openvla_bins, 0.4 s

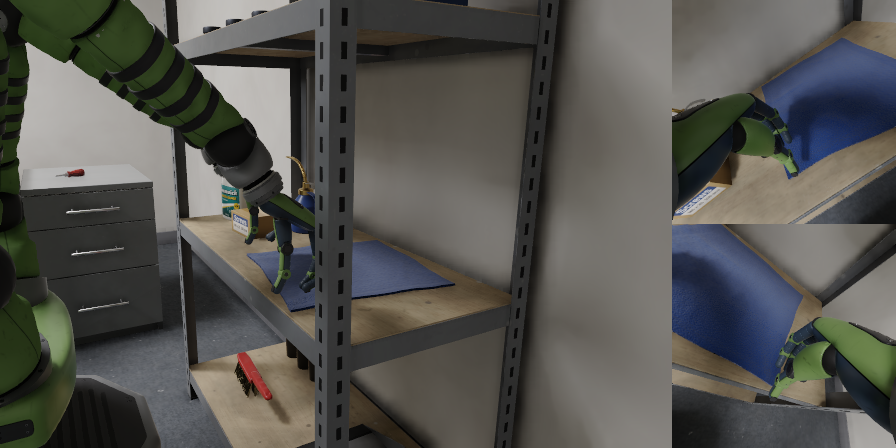R -73 97 837, -5 99 11, 93 0 36, 32, tips 15 17 147, 23 64 144, 6 64 144. L -164 25 1092, 2 98 17, -93 8 -36, 32, tips 15 -18 147, 23 -65 143, 6 -64 143. Camera 907, 1 -97 -24

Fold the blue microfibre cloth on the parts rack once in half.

132 127 135 129 129 121 68 128 128 128 128 128 128 128 128 128 131 132 127 128 127 127 69 128 128 128 128 128 128 128 128 128
